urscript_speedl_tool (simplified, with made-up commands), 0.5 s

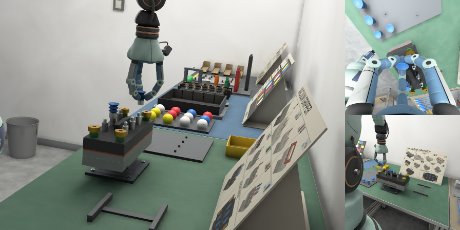R -58 226 1095, 0 100 1, 39 1 -92, 14, tips 0 -14 145, 12 7 145, -14 8 145. Base. Camera 401, 3 24 97, 99 -10 0

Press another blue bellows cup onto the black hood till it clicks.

speedl(in_tool([-0.093, 0.164, -0.028, -0.01, 0.00, -0.47]), a=5)
rq_move(254)
set_thumb([0.000, 0.000, 0.000])
set_index([0.000, 0.000, 0.000])
set_middle([0.000, 0.000, 0.000])
set_base([0.000, 0.000, 0.000])
